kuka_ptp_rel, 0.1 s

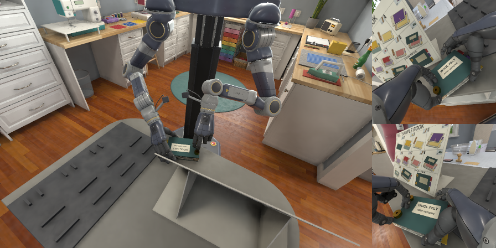R joints 92 33 -117 104 56 -34 23, 431 -70 25, 0 70 -72, 100 7 7, 96, tips 13 -15 121, 21 116 118, 2 93 125, -12 117 116, -28 114 95. L joints 34 34 -94 113 2 -91 63, 395 22 43, 0 0 -100, -100 7 0, 34, tips 15 -22 124, 23 -71 125, 7 -71 125, -10 -40 66, -21 -39 60. Torso joints 522. Base. Camera 883 -4 597, -73 -5 -69, -14 99 7

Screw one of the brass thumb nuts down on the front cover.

R: GRIP(89.2)
L: PTP_REL {A1 0.03, A2 -0.21, A3 0.14, A4 -0.02, A5 -0.13, A6 0.03, A7 -0.23}
